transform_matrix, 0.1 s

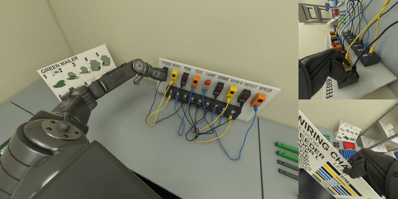R 288 -726 1403, -16 11 -98, 83 -52 -19, 0, tips 13 33 104, 18 43 105, 4 43 104, -11 42 102, -23 42 91. L 641 352 1037, 72 15 -68, -20 98 0, 13, tips 12 -21 104, 13 -57 105, 6 -37 58, -9 -34 52, -19 -34 47. Base. Head 37 49. Camera 116 45 1540, 52 40 -75, 60 -80 0
right matrix: 0.530 0.833 -0.159 0.288 0.848 -0.519 0.108 -0.726 0.008 -0.192 -0.981 1.403; gripper: 0.000; thumb: 0.013 0.033 0.104; index: 0.018 0.043 0.105; middle: 0.004 0.043 0.104; ring: -0.011 0.042 0.102; little: -0.023 0.042 0.091
left matrix: -0.668 -0.200 0.717 0.641 -0.134 0.980 0.149 0.352 -0.732 0.004 -0.681 1.037; gripper: 0.013; thumb: 0.012 -0.021 0.104; index: 0.013 -0.057 0.105; middle: 0.006 -0.037 0.058; ring: -0.009 -0.034 0.052; little: -0.019 -0.034 0.047
base: 0.000 0.000 0.000
head: 0.649 0.850

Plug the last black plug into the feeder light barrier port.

right matrix: 0.530 0.833 -0.159 0.288 0.848 -0.519 0.108 -0.726 0.007 -0.192 -0.981 1.404; thumb: 0.016 0.064 0.087; index: 0.015 0.021 0.092; middle: 0.004 0.038 0.101; ring: -0.010 0.038 0.100
left matrix: -0.680 -0.208 0.703 0.617 -0.101 0.976 0.191 0.355 -0.726 0.059 -0.685 1.058; gripper: 0.014; index: 0.013 -0.058 0.105; middle: 0.006 -0.037 0.060; ring: -0.009 -0.035 0.052; little: -0.018 -0.034 0.047
